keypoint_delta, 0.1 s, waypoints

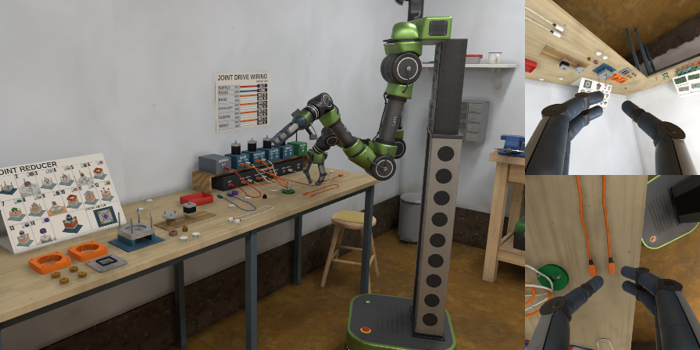R 247 549 2146, -3 100 -4, 78 0 -62, 24, tips 0 -21 145, 12 20 147, -12 20 146. L 51 273 1635, -77 60 -23, 10 -24 -97, 25, tips 0 21 145, 12 -21 146, -12 -20 146. Base. Camera 1443, 0 24 97, 100 0 0

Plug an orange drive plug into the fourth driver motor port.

R498528501495500505501500498t500500500i500501500m500500500 L500500501501499495499501504t500501500i500500500m500499500 B500500500
